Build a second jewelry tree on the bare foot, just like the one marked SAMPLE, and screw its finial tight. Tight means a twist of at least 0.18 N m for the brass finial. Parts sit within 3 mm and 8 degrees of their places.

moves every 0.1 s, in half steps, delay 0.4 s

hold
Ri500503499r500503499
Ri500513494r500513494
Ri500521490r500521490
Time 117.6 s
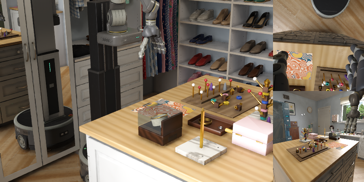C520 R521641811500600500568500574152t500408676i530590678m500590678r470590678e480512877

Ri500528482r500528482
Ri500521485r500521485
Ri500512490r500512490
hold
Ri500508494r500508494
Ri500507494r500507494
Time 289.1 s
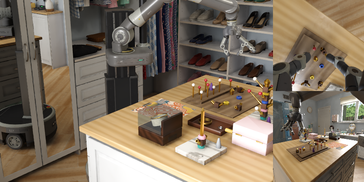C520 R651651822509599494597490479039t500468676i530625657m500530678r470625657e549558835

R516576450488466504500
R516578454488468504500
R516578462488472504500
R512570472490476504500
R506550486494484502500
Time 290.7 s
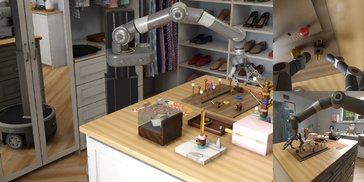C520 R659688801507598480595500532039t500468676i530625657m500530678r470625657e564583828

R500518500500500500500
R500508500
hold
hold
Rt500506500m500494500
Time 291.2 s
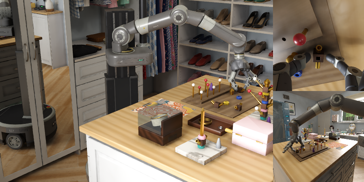C520 R659696801506598481595500532039t500468676i530625657m500530678r470625657e566588827

hold
Rt500506500
Rt500506500m500494500
Rt500506500m500494500
Rt500506500m500494500
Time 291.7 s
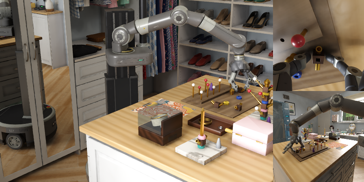C520 R660697801506598481595500532030t500472676i530625657m500526678r470625657e566588827

Rt500503499m500496499
Rt500505498i500497502m500492497r500496503
Rt500508497i500493506m500487495r500493506
Rt500508497i500493506r500493506
R500494500t500510497i500492506m500486495r500492506
R500482500i500492506r500492506
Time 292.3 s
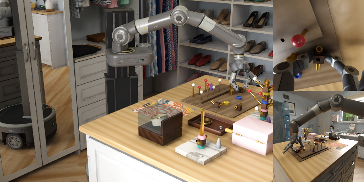C520 R659696801506598481595500532024t500475677i530624658m500523679r470624657e566588827

R500468500i500492506r500492506
R498460500i500492505r500492505
R498464500i500492505r500492505
Ri500493505r500492505
Ri500492504r500492505
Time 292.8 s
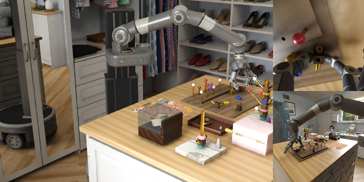C520 R660692801507598481595500532023t500476676i530612667m500522678r470612667e565586827

Ri500495503r500492504
Ri500500499r500495502
R498490504i500498501r500497501
R496476508r500497501
R490460524502500500500i500495502r500497501
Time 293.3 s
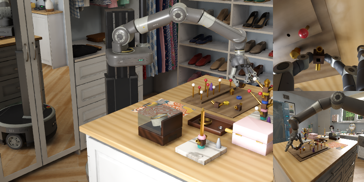C520 R660689801506598481595500532023t500476676i530601674m500522678r470601674e564584828

R480448548504500502500
R472442568504500502500
R467442582504500502500i500497501
R463446588506500502500
R461448590506500504500
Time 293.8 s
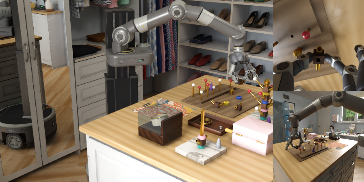C520 R656679809506598483595500532023t500476676i530597675m500522678r470595676e561577830

R461452590506500504500
R463454592506500504500
R463454592506500504500
R461454592506500502500
R461456592506502502500
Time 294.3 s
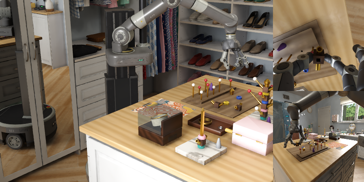C520 R647666831505599487595499532023t500476676i530595676m500522678r470595676e552560838

R461454592506500504500
R465458588504500504500
R468462578504500502500
R476470560504500502500
R484480540
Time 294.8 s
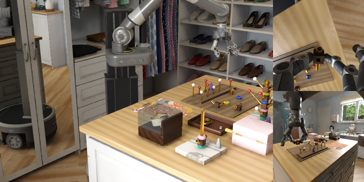C520 R636653859503600492595500532023t500476676i530595676m500522678r470595676e543549846

R492490520
hold
R498498502
R500498500502500500500
hold
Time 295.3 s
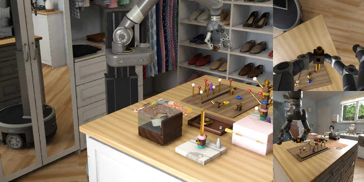C520 R631647871502600494595500532023t500476676i530595676m500522678r470595676e539545851

hold
B498500497
B493500488
B485500475
R498500498 B477501465
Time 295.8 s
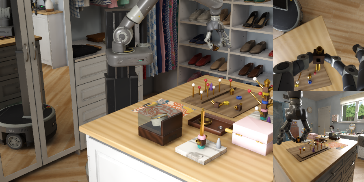C520 R631647871502600494595500532023t500476676i530595676m500522678r470595676e539545851

B470501458
B465501452
R500498502 B461501443
B459501437
B458501434
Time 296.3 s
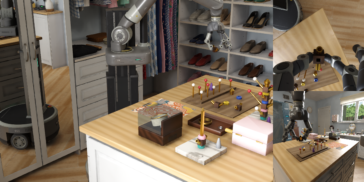C520 R628647859501600494598500519023t500476676i530595676m500522678r470595676e535545852

R500500498 B459501433
B461501435
B464501440
B469501448
R500500502 B476500458
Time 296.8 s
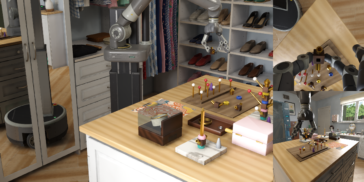C520 R620647844500600494600500494023t500476676i530595676m500522678r470595676e528545860

B483500471
B491499482
R500498500 B499499491
R500498502 B508499491
B516499483
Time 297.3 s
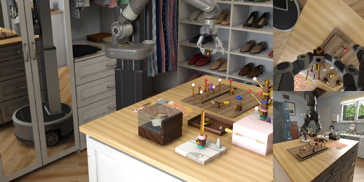C520 R612647834499600494597500475023t500476676i530595676m500522678r470595676e524545867

R498500496 B525499475
R496500494 B533498468
B540498462
B547497458
B553497454
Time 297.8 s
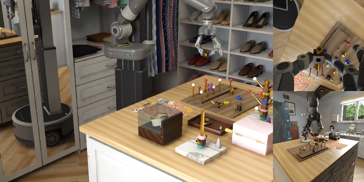C520 R606647823498600494596500471023t500476676i530595676m500522678r470595676e520545860

B559497450
B563496446
B566496442
R496498498 B568496442
B569496441
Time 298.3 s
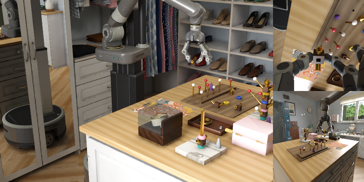C520 R576647778497600494589500455023t500476676i530595676m500522678r470595676e497545830

B568496441
B567496442
B565496443
B561496446
B557497451
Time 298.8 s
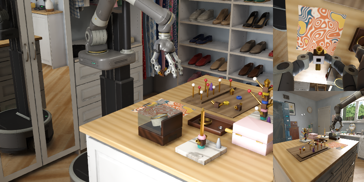C520 R517647722496600496575500434023t500476676i530595676m500522678r470595676e458545795

B551497457
B545498462
B538498468
R504500504 B530498474
B521499482
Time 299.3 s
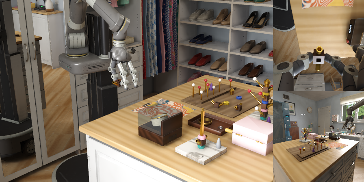C520 R463647691496600496560500420023t500476676i530595676m500522678r470595676e418545773

R506498504 B513499492
hold
B503499501
B506499504
B511499509
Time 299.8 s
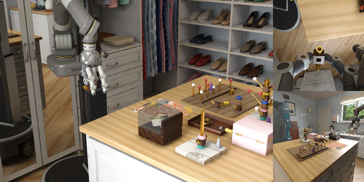C520 R442647682496600497555500416023t500476676i530595676m500522678r470595676e399545766

R496500498 B516499516
B521500524
R502500500 B525500530
B529500534
B534501540
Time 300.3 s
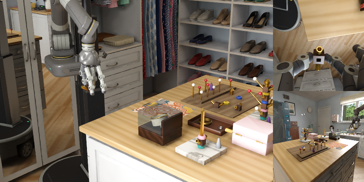C520 R441647681495600496557500418023t500476676i530595676m500522678r470595676e397545764

B538501546
B542502549
R500498500 B545503552
B549503555
R500500502 B553504556
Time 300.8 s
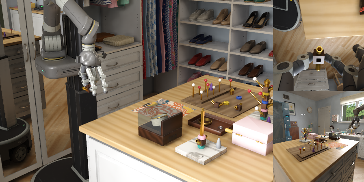C520 R443647679496600496565500424023t500476676i530595676m500522678r470595676e389545756

B556504559
R500500500 B559504560
B562505562
B564505564
B566505564
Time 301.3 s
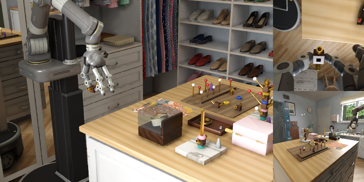C520 R448647677497600495579500439023t500476676i530595676m500522678r470595676e381545742

B568505565
B570506566
B571506567
B572506567
B573506568
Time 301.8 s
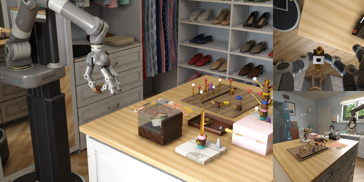C520 R455647674498600494593500463023t500476676i530595676m500522678r470595676e373545721

B574506569
B574506569
B573506569
B573506568
B573505567
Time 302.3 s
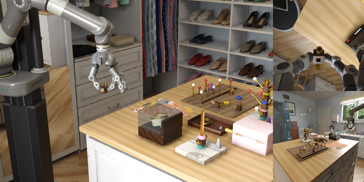C520 R462647673499600494599500487023t500476676i530595676m500522678r470595676e371545696

B572505567
B570505567
B569505565
B567505562
B565504560
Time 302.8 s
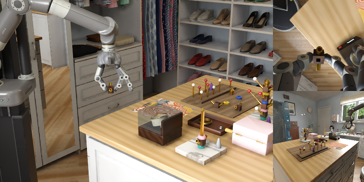C520 R470647674501600494599500517023t500476676i530595676m500522678r470595676e376545670

B563504557
B561504556
B558503553
B554503549
B551503547
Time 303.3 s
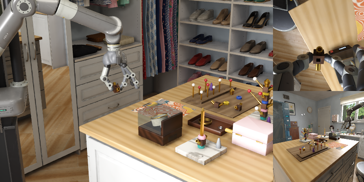C520 R476647676503600495592500539023t500476676i530595676m500522678r470595676e386545649

B548502543
B545502539
B541502536
R500498500 B537501532
B533501527
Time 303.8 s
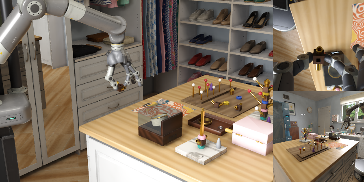C520 R480647680504600495582500557023t500476676i530595676m500522678r470595676e398545635

R500500498 B529501524
B525500520
B520500515
R500498498 B515500513
B511500511
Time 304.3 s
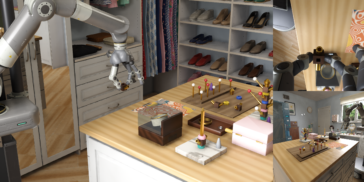C520 R483647682504600496573500568023t500476676i530595676m500522678r470595676e407545627

B507500507
B504500504
B506500506
B515500512
B526500517
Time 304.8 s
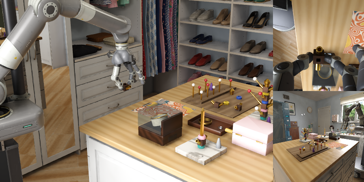C520 R485647682504600496571500571023t500476676i530595676m500522678r470595676e412545623

B536501520
R502500496 B545501525
B552501530
B558501534
R500500500 B563502538
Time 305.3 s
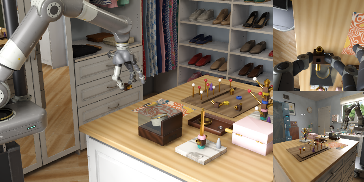C520 R488647681505600496566500576023t500476676i530595676m500522678r470595676e418545618

B566502541
B566502541
B565502541
B562502540
B559502538
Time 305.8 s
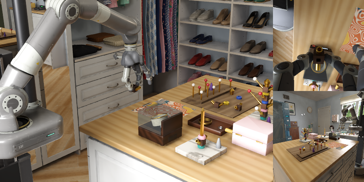C520 R498647675505600497556500583023t500476676i530595676m500522678r470595676e438545603

B553502534
B545501528
B536501522
B527501518
R498498500 B517501511
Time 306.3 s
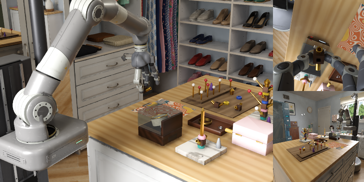C520 R510647672505600498542500591023t500476676i530595676m500522678r470595676e460545592

B507500503
hold
R498500500
hold
hold
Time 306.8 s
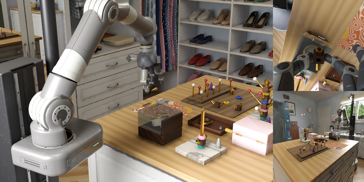C520 R514647670505600498538500592023t500476676i530595676m500522678r470595676e469545588

hold
hold
hold
hold
hold
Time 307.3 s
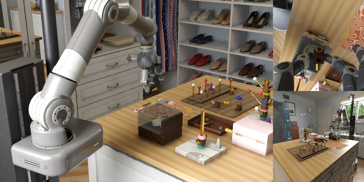C520 R514647671506600498538500593023t500476676i530595676m500522678r470595676e469545588

R502496496500506500500
R506492494502512500500
R512488488502520500500
R518488482502528502500
R520490480504534502500
R522492478504536502500
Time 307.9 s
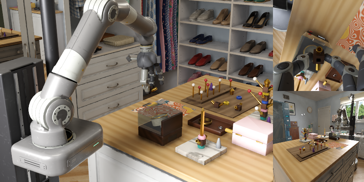C520 R514646670505600498542499591023t500476676i530595676m500522678r470595676e469545588

R522492478502536502500
R522494478502536502500
R520494480504536502500
R520494478504538502500
R520494478502536502500
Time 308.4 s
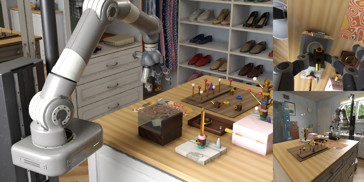C520 R519644665504600499565498576023t500476676i530595676m500522678r470595676e469544585

R520494480502536502500
R522496480502536502500
R520496480502536504500
R520496480502538504500
R520496482502536502500
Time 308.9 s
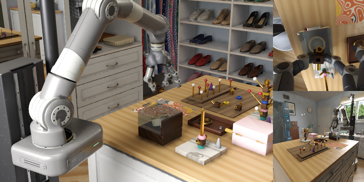C520 R526642659502600501589498545023t500476676i530595676m500522678r470595676e469542583

R518494482502536502500
R518494480500536504500
R520496480500536504500
R520498480502536502500
R518496482502536502500
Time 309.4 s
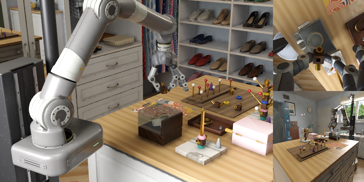C520 R531641655500600503599500514023t500476676i530595676m500522678r470595676e470542581

R518494480500536504500
R520496482500538504500
R520498482500538504500
R518496482500536504500
R518496482500536504500
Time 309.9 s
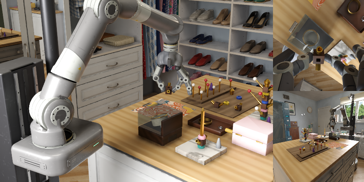C520 R537640649497600504597504475023t500476676i530595676m500522678r470595676e471542580

R518498482500536504500
R518498482500536504500
R518496480500536504500
R518496480500536504500
R520496482500536504500
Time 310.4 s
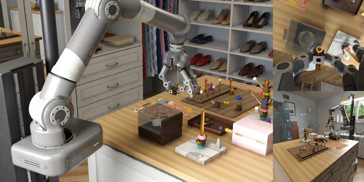C520 R542639644495600506582507443023t500476676i530595676m500522678r470595676e472543580

R520496482500536504500
R518498482498536504500
R518498480498536506500
R518498482500536506500
R520498480500536504500
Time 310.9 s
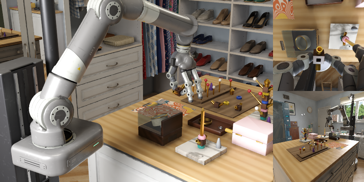C520 R547639640493599507559510420023t500476676i530595676m500522678r470595676e474544579

R520496480498536504500
R520496480498536506500
R520500482498536506500
R520500480498536506500
R518498480498536506500
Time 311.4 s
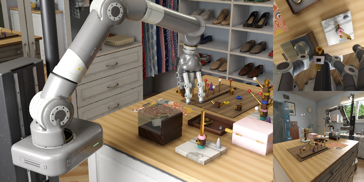C520 R553638634491599509524511403023t500476676i530595676m500522678r470595676e476545579

R518498480498536506500
R520500480498536506500
R522500480496536506500
R522502478496536506500
R522502478498536506500
